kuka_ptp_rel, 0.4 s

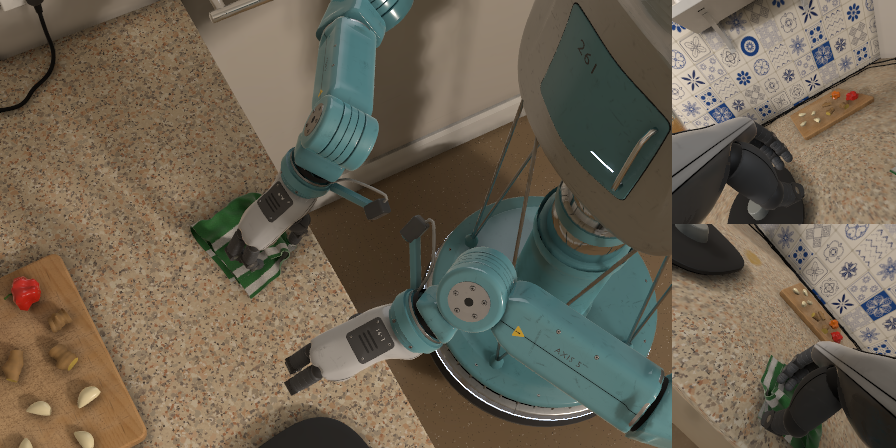R joints 59 12 -54 89 22 -92 48, 559 -56 922, -8 -6 -100, 100 5 -8, 41, tips 15 19 125, 21 75 126, 4 75 125. L joints 88 42 -81 104 44 -66 79, 599 136 1039, 19 -24 -95, -98 -9 -17, 31, tips 15 -24 125, 22 -70 126, 4 -70 125. Torso joints 317. Camera 788 434 2094, -24 -37 -90, -88 47 4

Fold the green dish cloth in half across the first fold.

R: GRIP(25.2)
R: SET_thumb({thumb_x -0.1, thumb_y 8.8, thumb_z 0.0})
R: SET_index({index_x 0.0, index_y -11.2, index_z 0.1})
R: SET_middle({middle_x 0.0, middle_y -8.3, middle_z 0.1})
L: GRIP(30.8)
